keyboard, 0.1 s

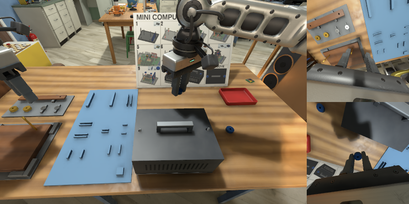R 80 257 316, 0 100 0, -81 0 -59, 23. L -334 223 257, 0 100 -1, 87 0 -49, 44. Base. Head -6 45. Camera 370, 0 70 71, 100 0 0

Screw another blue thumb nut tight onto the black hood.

R> a11 r6 s14 q4 x23
